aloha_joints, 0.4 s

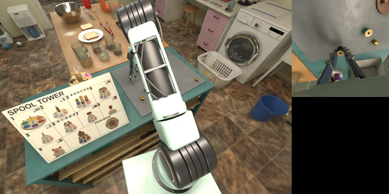R joints -6 55 -20 75 35 65 43, 602 14 73, -10 27 -96, -94 -35 0, 25. Torso joints 431. Base. Head -18 54. Camera -11 113 697, 56 -18 -81, -30 -95 0
[-0.107, 0.960, -0.353, 1.316, 0.612, 1.129, 0.758, 0.18, 0.431, 0.000, 0.000, 0.000, -0.306, 0.949]

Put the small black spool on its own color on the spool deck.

[-0.115, 0.927, -0.362, 1.304, 0.598, 1.171, 0.787, 0.12, 0.431, 0.000, 0.000, 0.000, -0.306, 0.948]
